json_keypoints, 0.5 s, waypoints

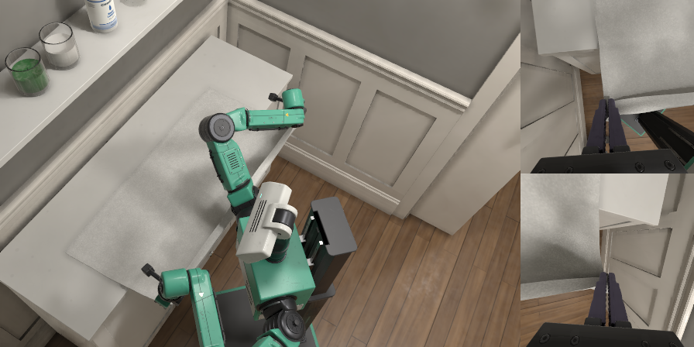R -213 -571 107, -31 -36 -88, -63 -62 47, 3. L 371 15 109, 15 -15 -98, -71 -70 0, 4. Camera 333 463 1517, -21 -49 -85, -96 25 9
{"right": {"points": [-176.3, -527.5, 212.9, -205.9, -563.3, 101.6, -220.5, -577.8, 112.6]}, "left": {"points": [353.3, 32.8, 226.0, 362.4, 6.3, 108.7, 379.4, 23.1, 108.6]}}

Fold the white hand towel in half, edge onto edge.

{"right": {"points": [-185.3, -515.8, 188.8, -221.4, -551.2, 79.5, -233.8, -563.6, 89.5]}, "left": {"points": [344.3, 44.4, 203.9, 351.2, 22.0, 85.8, 366.4, 37.0, 85.7]}}
